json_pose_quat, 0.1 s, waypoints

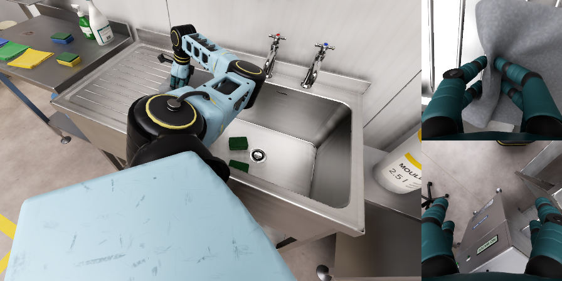R 418 -242 1168, 0 0 -100, 0 100 0, 112, tips 19 -66 131, 19 66 131, -19 66 131, -19 -66 131. L 176 727 931, -17 13 -98, 58 82 1, 4, tips 18 9 132, 19 -11 135, -19 -17 129, -19 19 129. Camera 78 70 1437, 20 56 -80, 94 -34 0
{"right": {"position": [0.418, -0.242, 1.168], "rotation": [0.001, 0.000, -1.000, 0.001], "gripper": 0.112, "thumb": [0.019, -0.066, 0.131], "index": [0.019, 0.066, 0.131], "middle": [-0.019, 0.066, 0.131], "ring": [-0.019, -0.066, 0.131]}, "left": {"position": [0.176, 0.727, 0.931], "rotation": [0.101, -0.300, -0.948, -0.035], "gripper": 0.004, "thumb": [0.018, 0.009, 0.132], "index": [0.019, -0.011, 0.135], "middle": [-0.019, -0.017, 0.129], "ring": [-0.019, 0.019, 0.129]}}

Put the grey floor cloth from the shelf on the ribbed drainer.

{"right": {"rotation": [0.001, 0.000, -1.000, 0.000]}, "left": {"position": [0.176, 0.726, 0.931], "rotation": [0.101, -0.299, -0.948, -0.034], "gripper": 0.000, "thumb": [0.019, -0.002, 0.128], "index": [0.019, 0.010, 0.125]}}
